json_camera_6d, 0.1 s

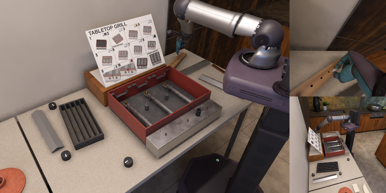R 224 -307 1532, -7 77 63, 2 -63 77, 2, tips 15 32 124, 16 56 126, 7 44 67, -10 41 60, -21 41 54. Base. Camera 833, 1 -77 -64
{"arm": {"position": [0.224, -0.307, 1.532], "rotation": [-0.997, -0.071, -0.031, 0.021, -0.633, 0.774], "gripper": 0.002, "thumb": [0.015, 0.032, 0.124], "index": [0.016, 0.056, 0.126], "middle": [0.007, 0.044, 0.067], "ring": [-0.010, 0.041, 0.060], "little": [-0.021, 0.041, 0.054]}, "base": [0.000, 0.000, 0.000]}

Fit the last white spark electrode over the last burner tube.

{"arm": {"position": [0.231, -0.318, 1.497], "rotation": [-0.996, -0.032, -0.078, -0.040, -0.632, 0.774], "gripper": 0.000, "thumb": [0.015, 0.038, 0.123], "index": [0.016, 0.051, 0.124], "middle": [0.007, 0.043, 0.067], "ring": [-0.010, 0.041, 0.060], "little": [-0.021, 0.041, 0.054]}, "base": [0.000, 0.000, 0.000]}
